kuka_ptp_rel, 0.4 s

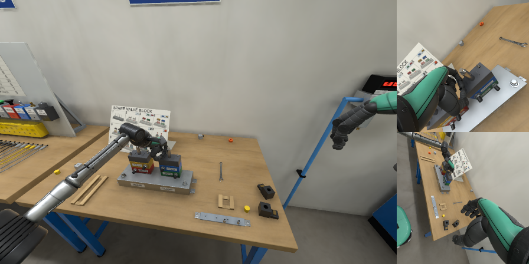R joints 96 113 -50 132 122 -84 -2, 269 -331 445, -1 0 -100, 87 50 -1, 62, tips 15 8 124, 21 85 125, 4 85 125, -13 85 122, -28 88 109. L joints 57 26 -47 78 46 -68 10, 621 105 161, -1 1 -100, -90 43 1, 0, tips 18 -37 106, 20 -57 107, 7 -44 63, -10 -41 57, -22 -41 52. Torso joints 321. Base. Camera 115 -10 601, 85 -10 -52, -11 -99 1

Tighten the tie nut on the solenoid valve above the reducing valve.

R: PTP_REL {A1 -0.01, A2 -0.13, A3 0.12, A4 -0.02, A5 -0.01, A6 -0.08, A7 0.13}
R: GRIP(62.1)
L: PTP_REL {A1 0.79, A2 -0.59, A3 1.16, A4 -3.49, A5 6.94, A6 0.40, A7 -12.93}
L: SET_thumb({thumb_x -1.6, thumb_y 13.2, thumb_z 7.5})
L: SET_index({index_x -1.8, index_y -13.0, index_z 7.6})
L: SET_middle({middle_x 0.0, middle_y 0.5, middle_z 1.1})
L: SET_ring({ring_x 0.9, ring_y 1.0, ring_z 0.0})
